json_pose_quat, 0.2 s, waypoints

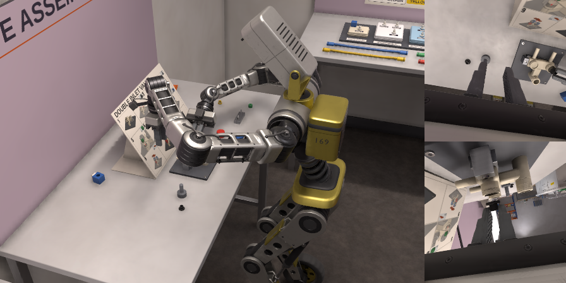R 424 32 94, -2 90 -44, -100 -2 0, 12. L 457 235 220, 1 0 -100, 0 -100 0, 28. Base. Camera -211 1453 1190, 30 -76 -58, -94 -35 -2
{"right": {"position": [0.424, 0.032, 0.094], "rotation": [0.371, -0.604, 0.594, 0.380], "gripper": 0.012}, "left": {"position": [0.457, 0.235, 0.220], "rotation": [0.001, -1.000, -0.001, -0.003], "gripper": 0.028}, "base": [0.000, 0.000, 0.000]}

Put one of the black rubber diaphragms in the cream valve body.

{"right": {"position": [0.424, 0.032, 0.089], "rotation": [0.371, -0.604, 0.595, 0.379], "gripper": 0.000}, "left": {"position": [0.428, 0.260, 0.173], "rotation": [0.000, -1.000, -0.001, 0.000]}, "base": [0.000, 0.000, -0.001]}
